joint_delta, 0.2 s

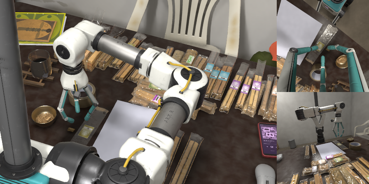R joints 91 10 -84 91 -96 96 168, 465 113 841, -1 -1 -100, -4 100 -1, 40, tips 0 -27 199, 23 13 199, -23 13 199. Torso joints 255. Camera -402 -393 1899, 68 24 -69, 34 -94 2

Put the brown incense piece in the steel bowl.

R472455476446465466488503t500499500i502501500m498501500
